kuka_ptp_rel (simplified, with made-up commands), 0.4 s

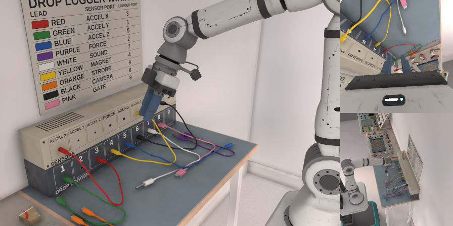R joints -10 0 114 25 52 -64, 491 154 1008, 22 38 -90, -87 49 0, 25. Torso joints 350. Camera -14 752 1340, 54 -75 -39, -81 -58 0

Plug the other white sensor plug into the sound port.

PTP_REL {A1 -1.68, A2 3.91, A3 4.91, A4 3.41, A5 -2.38, A6 -16.37}
